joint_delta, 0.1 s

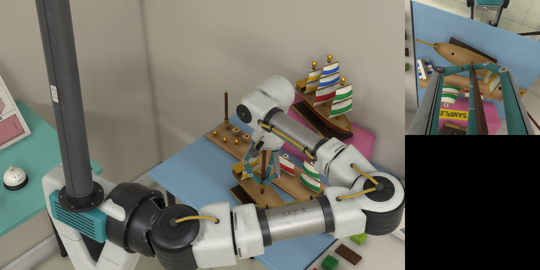R joints 107 56 -91 131 101 -89 14, 475 -174 116, -1 6 -100, 49 87 5, 5, tips 0 -8 199, 9 5 200, -9 4 199. Torso joints 278. Base. Camera -501 -653 1230, 62 43 -66, 53 -84 -4

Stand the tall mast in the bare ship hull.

R495502497504493504501497t500500500i498500499m502499499 B500500500
